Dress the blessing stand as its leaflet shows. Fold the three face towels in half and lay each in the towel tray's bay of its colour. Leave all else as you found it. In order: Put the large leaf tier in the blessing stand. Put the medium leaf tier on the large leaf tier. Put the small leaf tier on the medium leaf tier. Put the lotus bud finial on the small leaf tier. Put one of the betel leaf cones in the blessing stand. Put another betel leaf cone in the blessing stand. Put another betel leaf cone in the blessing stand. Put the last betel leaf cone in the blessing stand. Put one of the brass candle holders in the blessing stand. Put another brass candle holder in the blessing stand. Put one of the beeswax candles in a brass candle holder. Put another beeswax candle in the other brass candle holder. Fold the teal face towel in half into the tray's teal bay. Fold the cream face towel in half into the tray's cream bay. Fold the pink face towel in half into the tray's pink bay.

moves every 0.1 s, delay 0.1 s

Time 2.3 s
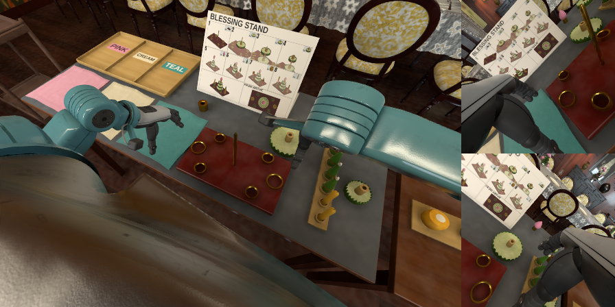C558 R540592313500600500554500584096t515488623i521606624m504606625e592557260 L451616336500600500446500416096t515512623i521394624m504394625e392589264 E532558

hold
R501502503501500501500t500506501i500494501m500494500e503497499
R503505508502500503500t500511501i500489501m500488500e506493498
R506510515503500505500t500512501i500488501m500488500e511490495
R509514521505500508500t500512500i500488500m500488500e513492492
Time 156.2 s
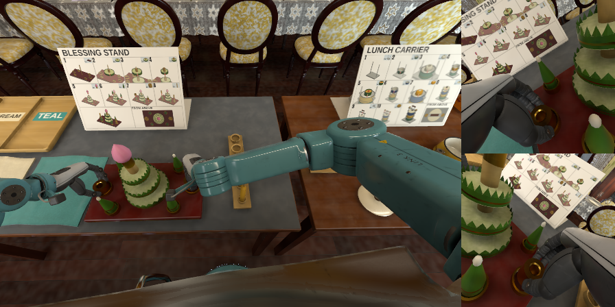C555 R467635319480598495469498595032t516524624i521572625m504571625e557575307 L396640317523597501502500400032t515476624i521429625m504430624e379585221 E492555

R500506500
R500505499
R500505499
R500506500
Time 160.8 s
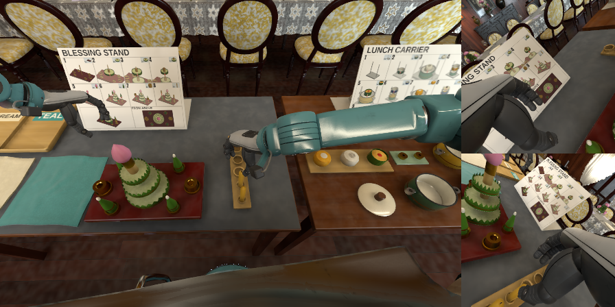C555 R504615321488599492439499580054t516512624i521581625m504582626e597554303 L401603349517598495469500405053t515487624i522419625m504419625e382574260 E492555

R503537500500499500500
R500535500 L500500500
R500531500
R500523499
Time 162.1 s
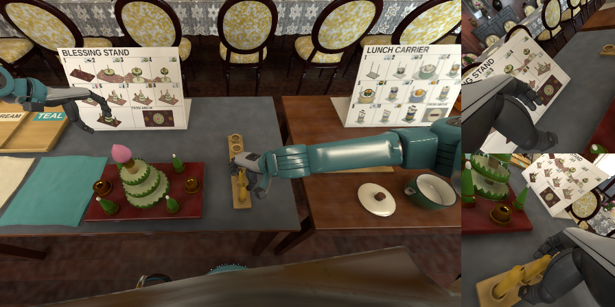C555 R506637321489599492438500578049t516515624i521579625m504579626e596566299 L402603351516599494468500405053t515487624i522419625m504419625e383574262 E492555

Rt499504500i500495500m500494500
Rt499504500i500495500m500494500
Rt500504500i500495500m500494500
Rt500504500i500495500m500494500
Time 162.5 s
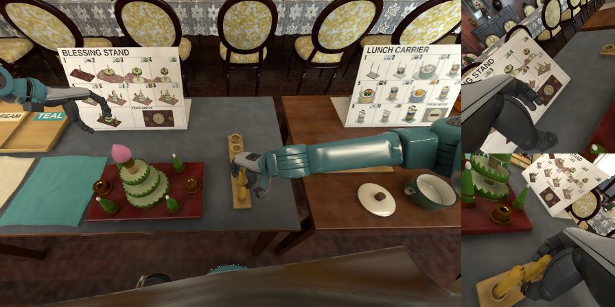C555 R506637321489599492438499578037t515520624i521573625m504571626e596566299 L402603351516599494468500405053t515487624i522419625m504419625e383574262 E492555

Rt500504500i500495500m500494500
Rt500504500i500495500m500494500
Rt500505500i500495500m500494500
Rt500505500i500495500m500494500
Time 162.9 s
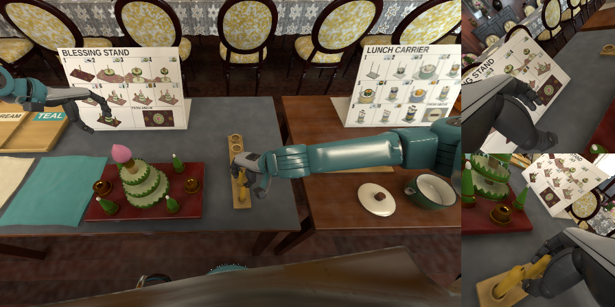C555 R506637321489599492438499578026t515525625i521566625m504564626e596566299 L402603351516599494468500405053t515487624i522419625m504419625e383574262 E492555

Rt500505500i500495500m500494500
Rt500505500i500495500m500494499
Rt500505500i500495500m500494499
Rt500505500i500494500m500494500
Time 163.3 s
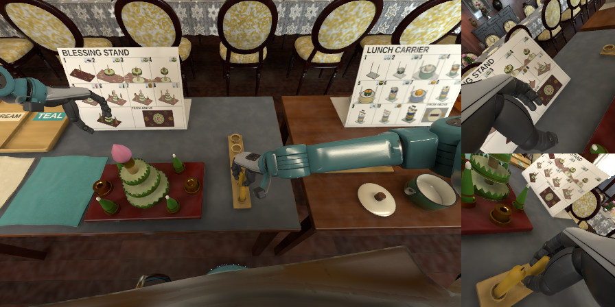C555 R506637321489599492438499578013t515531625i521560626m504556625e596566299 L402603351516599494468500405053t515487624i522419625m504419625e383574262 E492555

Rt500501500i500494500m500495500
Rt500504499i500498499m500500499
Rt500510497i499496498m500499498
Rt501516495i499494497m500498498
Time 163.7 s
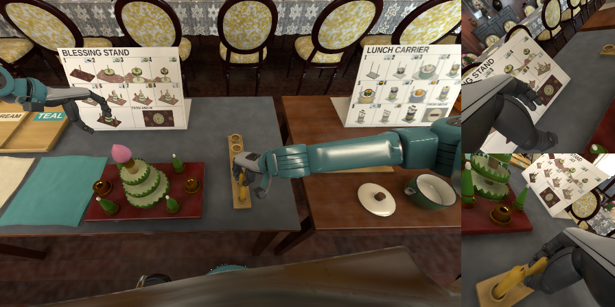C555 R506637321488599492438499578010t515531625i522557626m504554625e596566299 L402603351516599494468500405053t515487624i522419625m504419625e383574262 E492555

Rt501513496
Rt501509498i500494498
R500499500
R500493500
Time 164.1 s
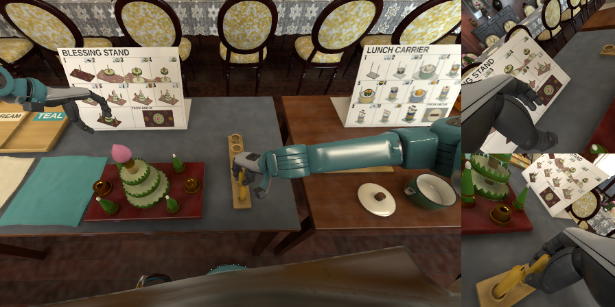C555 R506637321489599492438500578008t515533624i521558626m504554625e596566299 L402603351516599494468500405053t515487624i522419625m504419625e383574262 E492555

R500486500
R500478500
R500472500
R500466500
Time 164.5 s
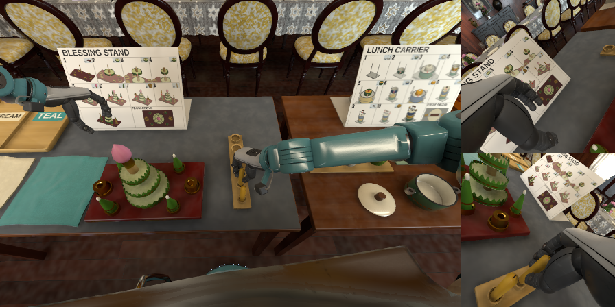C555 R506630321488599492438499579008t515533625i522558626m504554625e597563300 L402603351516599494468500405053t515487624i522419625m504419625e383574262 E492555

R499464500
R493466500
R484471499499501500500
R473482498499502500500
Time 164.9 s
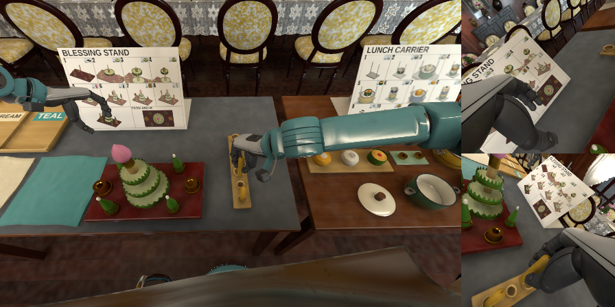C555 R504615321488599492438499579008t515533625i522558626m504554625e598556302 L402602351516599494468500405053t515487624i522419625m504419625e383574262 E492555

R466493498500502499500e466501518
R463500498500502500500e462504517
R463502498500502500500
R463502497500502500500
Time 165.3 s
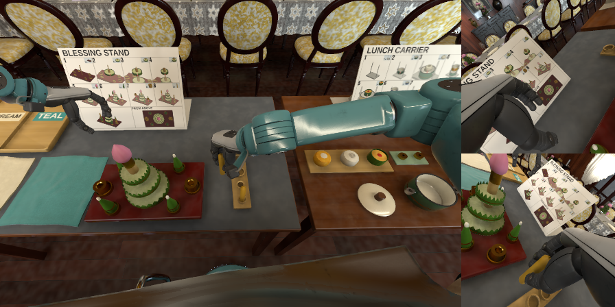C555 R490613320489599491441500580008t515533625i522558626m504554625e585555309 L402603351516599494468500405053t515487624i522419625m504419625e383574262 E492555

R463502497500503500500i499493497
R464504497
R466508498501502500500
R473514499
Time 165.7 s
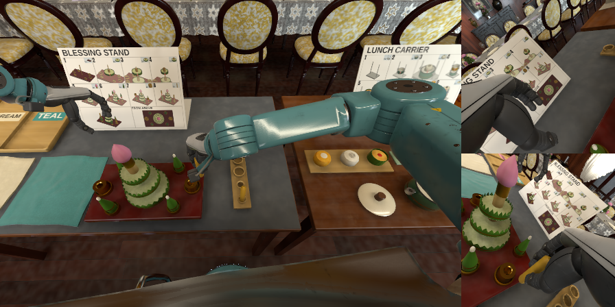C555 R475614319489599491443501582008t515533625i521558625m504554625e569559313 L402602351516599494468500405053t515487624i522419625m504419625e383574262 E492555

R481520499
R489518499t501511497i499492498
R494513500t501509497i499493498m501498499
R498507500
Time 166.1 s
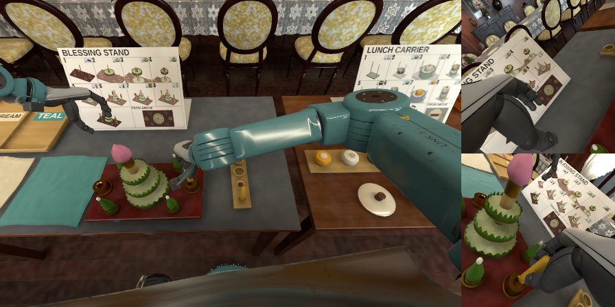C555 R467621319489599492444500583007t515534625i521558626m504554625e559563312 L402602351516599494468500405053t515487624i522419625m504419625e383574262 E492555

Rt501508497
Rm500498499
hold
hold
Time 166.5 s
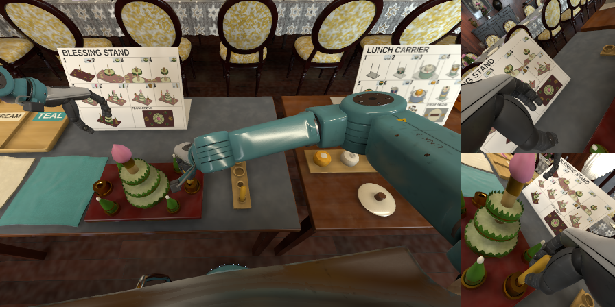C555 R467622319489599492444500583008t516533624i521558626m504554625e559564312 L402602351516599494468500405053t515487624i522419625m504419625e383574262 E492555

R500501500
R500502500
R500504501501500500500
R499505501
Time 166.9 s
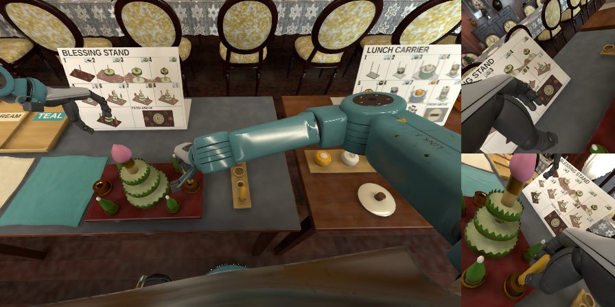C555 R467623319489599493444500583008t516533624i521558626m504554625e559564312 L402603351516599494468500405053t515487624i522419625m504419625e383574262 E492555

R499505500502500499500
R500505500
R500506500
R500506501
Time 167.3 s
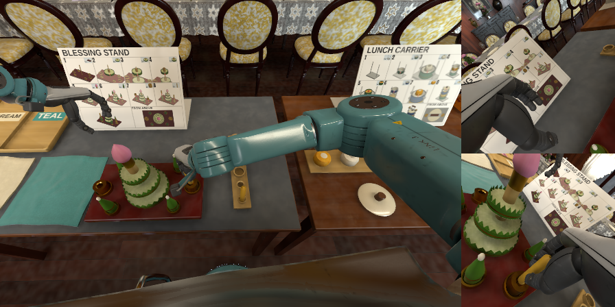C555 R467625319489599495444499583008t516533624i521558626m504554625e558566311 L402603351516599494468500405053t515487624i522419625m504419625e383574262 E492555

R500506500
R500506500
R500506500
R500506500
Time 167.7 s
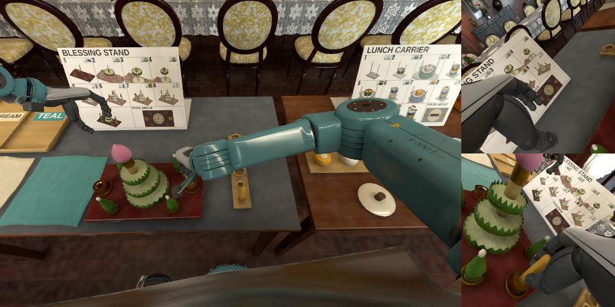C555 R467628319489599495444499583008t516533624i521558626m504554625e558567311 L402603351516599494468500405053t515487624i522419625m504419625e383574262 E492555

R500506500
R500505500
R500505500
R500506500
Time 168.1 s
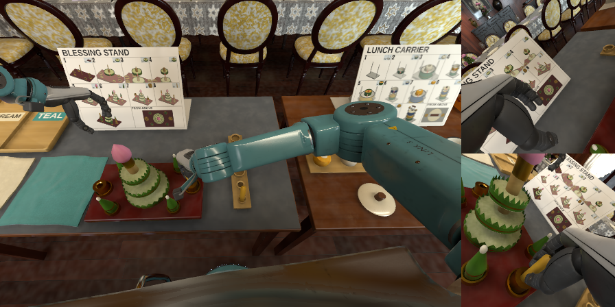C555 R467630319490599495444499583008t516533624i521558626m504554625e558568310 L402603351516599494468500405053t515487624i522419625m504419625e383574262 E492555

R500506500
R500506500
R500506500
R500505500
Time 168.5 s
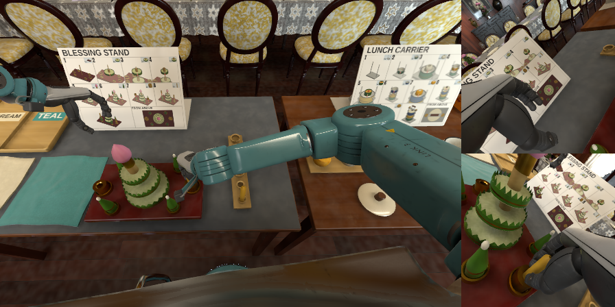C555 R467633319489599495444498583008t516533624i521558626m504554625e557569310 L402603351516599494468500405053t515487624i522419625m504419625e383574262 E492555

R500500500t500510497i499491497m500497499
Rt500511497
hold
hold
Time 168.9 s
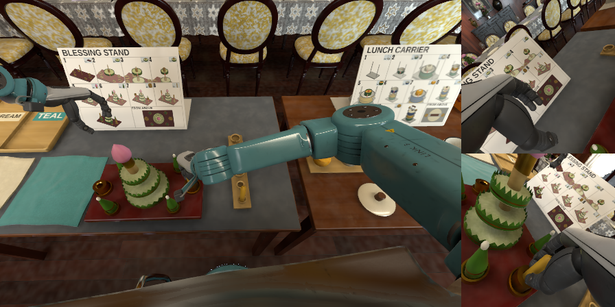C555 R467633319489599495444499583007t515533624i521558625m504553625e557569310 L402603351516599494468500405053t515487624i522419625m504419625e383574262 E492555

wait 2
Rt501509498i500493498m500498499
Rt500503499i500497499m500499499
R501500500t500499500i500501500m500501500
Rt500499500
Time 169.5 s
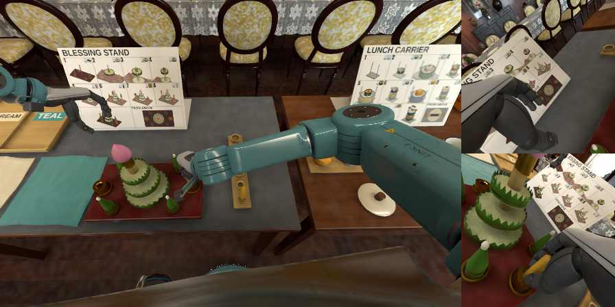C555 R467633319489599495444499583008t515533624i521558626m504553625e557569310 L402602351516599494468500405053t515487624i522419625m504419625e383574262 E492555

Rt500498500i500502500m500502500
Rt500498500i500502500m500503500
Rt500495500i500505500m500507500
Rt500490500i500510500m500515500
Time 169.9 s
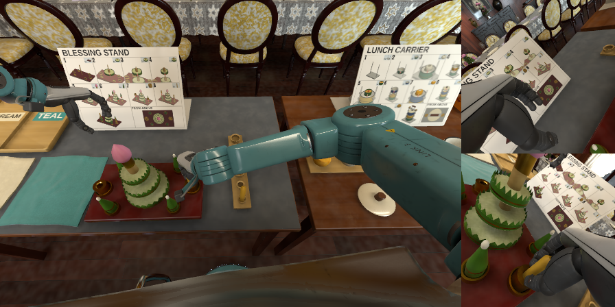C555 R467633319489599495444499583013t515530624i521561626m504556625e558569310 L402602351516599494468500405053t515487624i522419625m504419625e383574262 E492555

Rt500488500i500512499m500516500
Rt500493500i500509500
Rm500506500
hold
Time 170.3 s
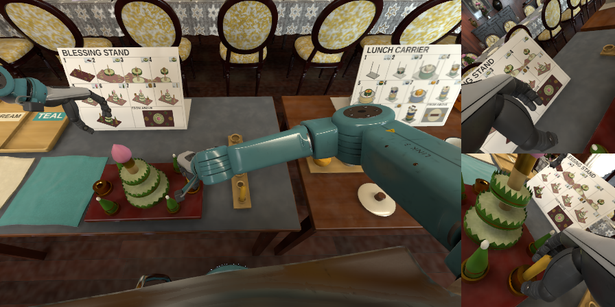C555 R467633319489599495444499583038t515520624i521573625m504573625e558569310 L402602351516599494468500405053t515487624i522419625m504419625e383574262 E492555

hold
hold
R500494499 L507499501500501500500t500497500i500502500m500502500
R500486499 L515498503500502500500t500494500i500505500m500505500
R501476500 L524498506500503500500
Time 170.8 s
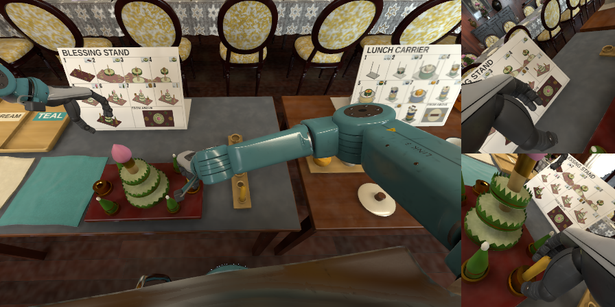C555 R467631319489599495444499583040t515519624i521574626m504574625e558569310 L404602351516599494467500406051t515486624i522420625m504420625e384574263 E492555

R501469501 L530497507500504501500t500498500i500501500m501500500
R501464501 L536496508501505501500t500492499i499505500m500502500
R502462501 L539496507501505500500t500498500i500502500m500501500
R510465503 L540497505500505500500t500492499i500506499m500504500
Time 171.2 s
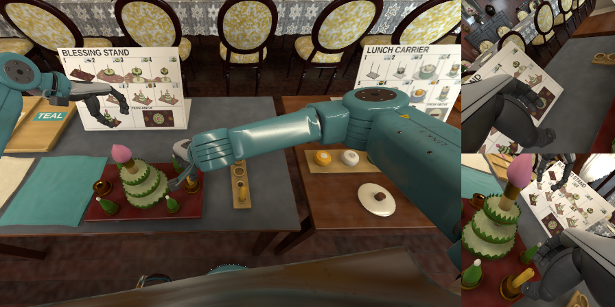C555 R467617319489599495444498583040t515519624i521574626m504574625e559562313 L417601354515599494461500408040t515479624i521425625m504424625e388575267 E492555

R519471507500501499500 L541498503500505501500t500503500i500499500m500501500
R528482512 L541498502500504501500
R533492515500501499500 L541498500500504500500
R536497515500501499500 L541499498500504500500
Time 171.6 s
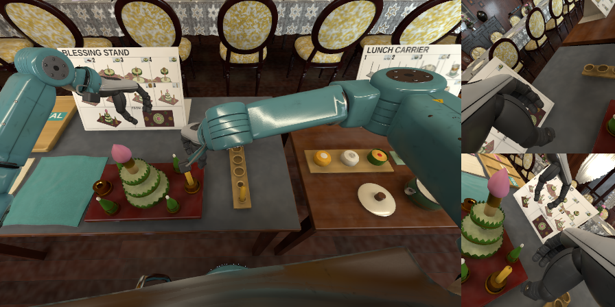C555 R476607323490599495445499583040t515519624i521574626m504574625e566555314 L434600355513599493455500411040t515480624i521426625m504425625e394576273 E492555

R536498515500502498500 L540500496501504500500
R536498515 L540500495501503500500
R536498515500501499500 L540500495500503500500
R536498516500501499500 L540500495500503500500
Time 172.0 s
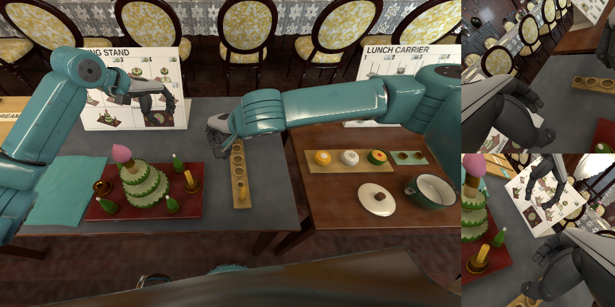C555 R492606330492600495447499585040t515519624i521574626m504574625e581552312 L451600353513599493450500413041t515481624i521425625m504425625e401578276 E492555

R536498516500502498500 L540500494500504500500
R536499516 L539501492500504500500
R536500515501501499500 L539502489500503500500
R537500516501503498500 L537503484500502500500
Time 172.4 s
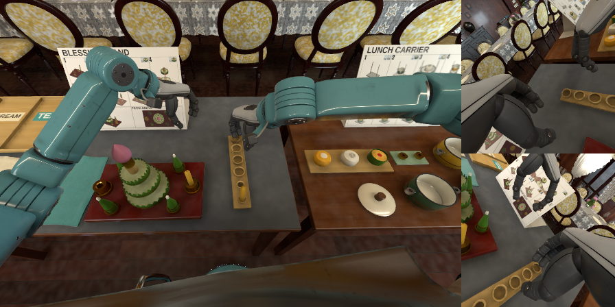C555 R507605336493600496448500586040t515519624i521574626m504574625e594549306 L468600350512599492446500416041t515481624i521425625m504425625e409580280 E492555

R536500516501504498500 L535504480500502500500
R535501516501504498500 L532505477
R536502516501505498500 L530506474
R536502516500505498500 L528507471
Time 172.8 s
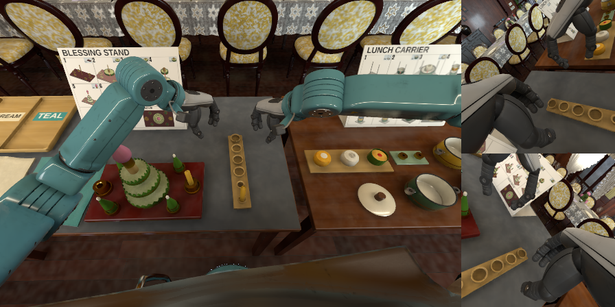C555 R523606343496600498453500588040t515519624i521574626m504574625e604547300 L483602342512599492444500417041t515481624i521425625m504425625e415583280 E492555

R536502516500505498500 L526507470500500500500
R536502516501505498500 L524507469
R535503516501505498500 L524507468
R532503514501504499500 L524508468
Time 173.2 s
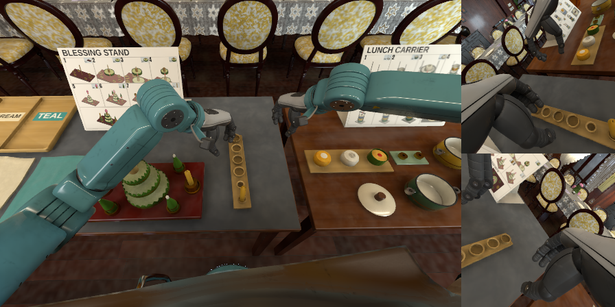C555 R538607350498600499460500591040t515519624i521574626m504574625e611545293 L494605329512599492444500417041t515481624i521425625m504425625e419589277 E492555

R528502512501503499500 L524509469
R521501509501503499500 L523511470
R514501507 L522515472
R507500503500501499500 L515525478
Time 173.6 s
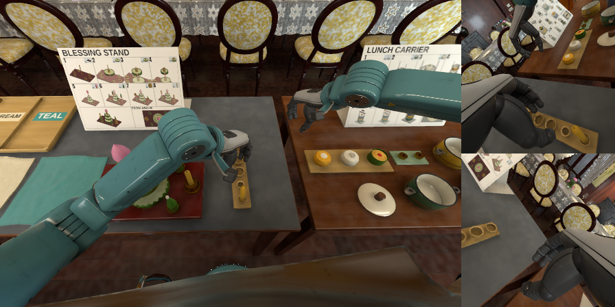C555 R549607354499600500464500593040t515519624i521574626m504574625e615545289 L504609316512599492444500417041t515481624i521425625m504425625e424594273 E492555

R502500501 L509533486
R500500500 L503538492
L500539495
L499537497e493507486
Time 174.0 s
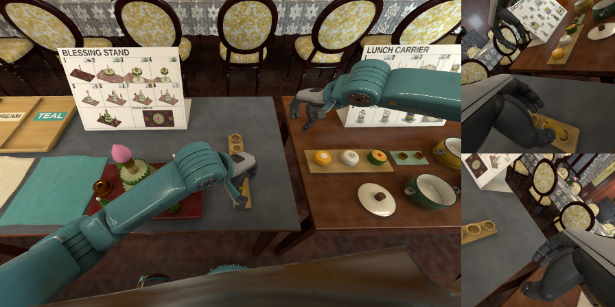C555 R550607355500600500464500593040t515519624i521574626m504574625e616545289 L507623310512599492444500417041t515481624i521425625m504425625e425599266 E492555

L500532497
L500524498
L499516498
L499508500
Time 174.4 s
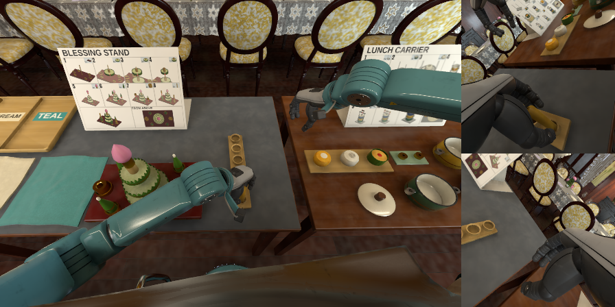C555 R550608355500600500464500593040t515519624i521574626m504574625e616545289 L507636309512599492444500417041t515481624i521425625m504425625e424602261 E492555

hold
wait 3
Lt500498500i500503500m500502500
Lt500496500i500505500m500504500
Lt500496500i500505500m500504500
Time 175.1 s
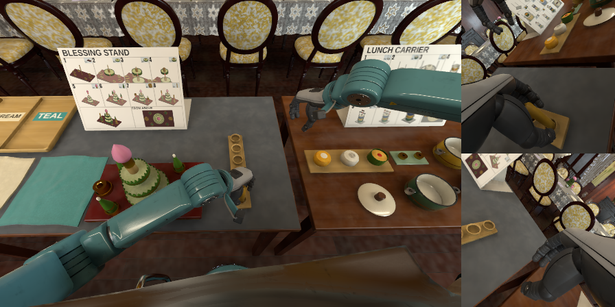C555 R550608355500600500464500593040t515519624i521574626m504574625e616545289 L507637309512599492444500417039t515480624i521427625m504426625e423603260 E492555

Lt500496500i500505500m500504500
Lt500497500i500505500m500504500
Lt500497500i500505500m500504500
Lt500497500i500505500m500504500
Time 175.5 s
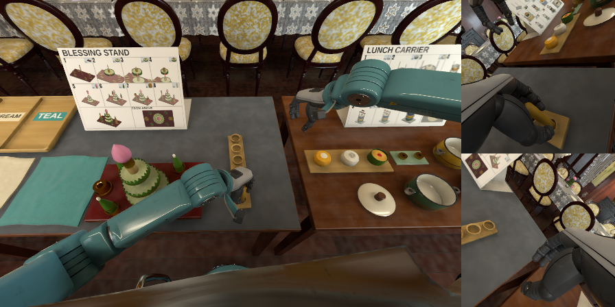C555 R550608355500600500464500593040t515519624i521574626m504574625e616545289 L507637309512599492444500417028t515476624i521433625m504431625e423603260 E492555

Lt500497500i500505500m500504500
Lt500496500i500505500m500504500
Li500505500m500504500
Lt499496500i500505500m500504500
